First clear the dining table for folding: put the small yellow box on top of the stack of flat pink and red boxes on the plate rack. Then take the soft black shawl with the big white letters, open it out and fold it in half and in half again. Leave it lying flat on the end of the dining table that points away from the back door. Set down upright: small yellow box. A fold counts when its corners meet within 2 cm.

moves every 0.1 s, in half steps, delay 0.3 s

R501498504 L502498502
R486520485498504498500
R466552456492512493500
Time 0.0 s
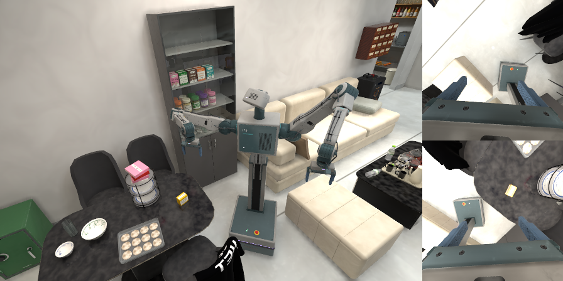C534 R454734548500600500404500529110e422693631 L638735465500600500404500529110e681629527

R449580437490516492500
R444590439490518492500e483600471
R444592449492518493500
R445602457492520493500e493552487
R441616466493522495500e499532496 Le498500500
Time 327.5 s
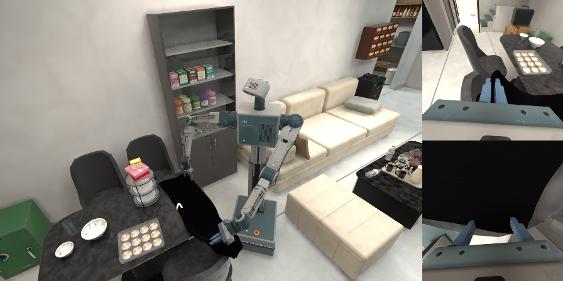C534 R423859624495600504421494561075e445727665 L480787414415547478475501597006e577751501

R498502502500500502503
hold
hold
hold
hold
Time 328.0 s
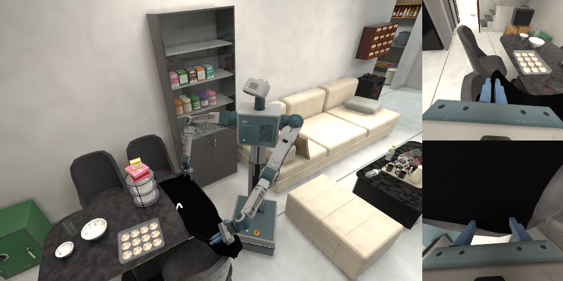C534 R423859624496600503421495561072e445727665 L480787414415547478475501597006e577751501

hold
hold
R500504502500502502504
hold
R500504502500502502503
R501502504502504500500
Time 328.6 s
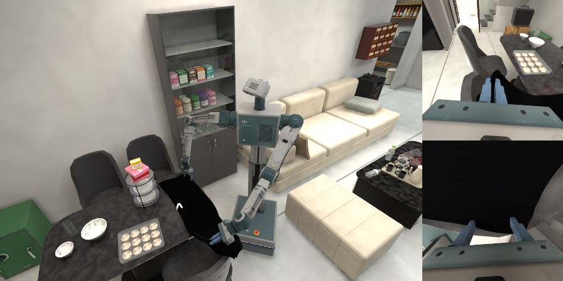C534 R423859624495600503421494561074e445727665 L480787414415547478475501597006e577751501

R499504506502506500500
R498504509500508500500
R498502509500508502505
R496502511500508502500
R498502509502508502500
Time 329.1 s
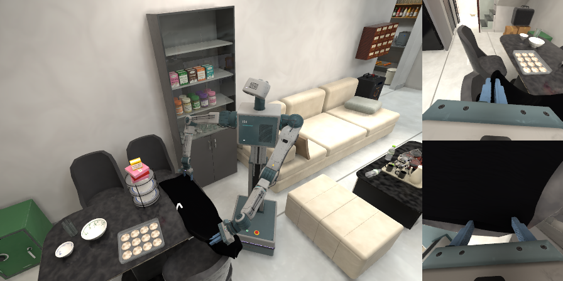C534 R423859624496600503422495562081e445727665 L480787414415547478475501597006e577751501

R498504509
hold
hold
R499500506
R499492506
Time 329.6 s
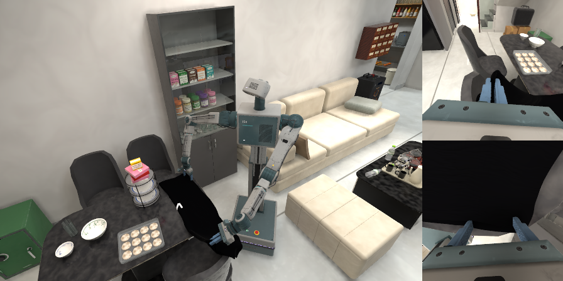C534 R422859625496600503425495566086e445726665 L480787414415547478475501597006e577751501

R499482504
R499474504
R502472502
R502478502
hold
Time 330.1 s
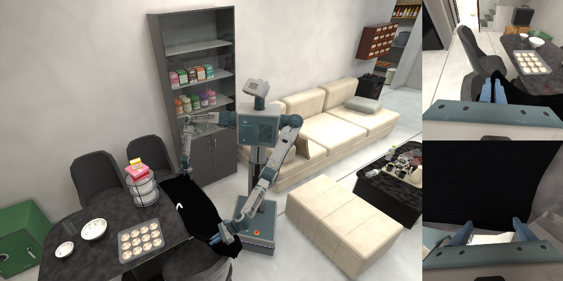C534 R422858626496600504426495567086e444725665 L480787414415547478475501597006e577751501

hold
L503496503
hold
hold
hold
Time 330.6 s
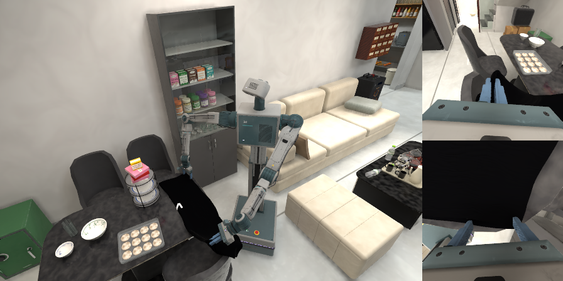C534 R422855626496600504426494567086e440719663 L480787414415547478475501597006e577751501

R505486487505500511486 L506490507499504504500
R504474472509500523473 L509484512500508508500
R504466460513500530500 L512480516498510511500
R503462456516500533460 L514480515498512511500
R502462454516500533460 L512480516498512511500
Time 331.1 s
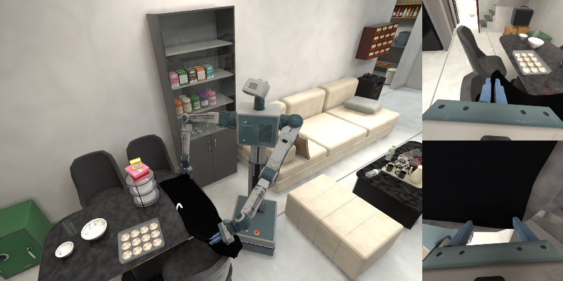C534 R422854625493600505426491567086e440719662 L480786415414546479477501597006e577752501

R504464452513498532481 L512480516498512511500
R513472428501496522500 L510480516498510511500
R527482400488494513500 L510480518498512511500
R537484379480492504500 L510480518498512511500
R540482373478490503500 L510482518498512511500
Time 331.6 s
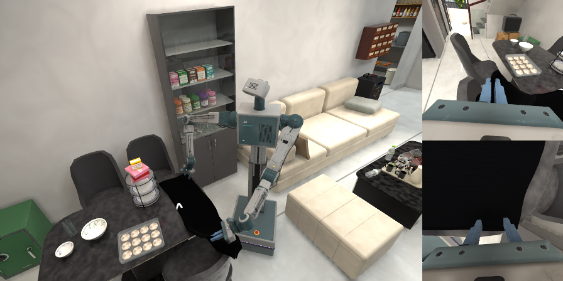C534 R422847615470594516431467564046e441723663 L482783418409539486485500599006e580755502

R539476371476490501500 L510484518500512510500
R537472371476492501500 L510486518500512510500
R533466372476494501500 L510486518500512508500
R532462374476498503500 L508488519500510508500
R530456377474500504500 L508490519499510506500
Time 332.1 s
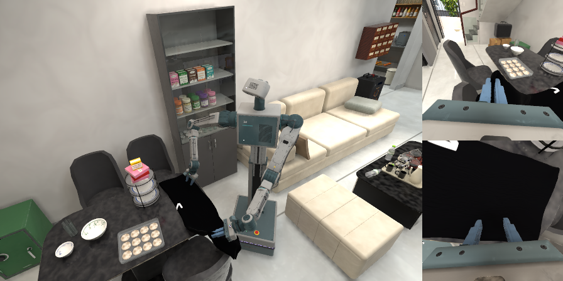C534 R429844591466594502428472564046e449738663 L483780421406533493493501600006e581757503

R530450377474502502500 L508492519500510508500
R529446379473504500500 L508494519500510508500
R527442379473506500500 L509494521502510508500
R525440382473510498500 L507496521501510506500
R525436382471514496500 L507496521499510506500
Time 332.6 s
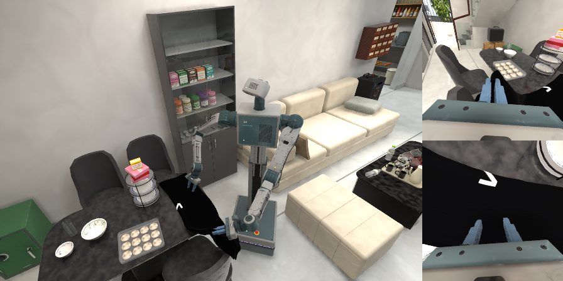C534 R436834561465592483428485567046e457754657 L485778425404527501501501600006e583758503

R524432384470518494500 L507496521500510508500
R524430386471520490500 L509496521500510508500
R523426389471522488500 L509496521502510508500
R523426389472524484500 L507496521501510506500
R523426391471528482500 L507496521501512506500
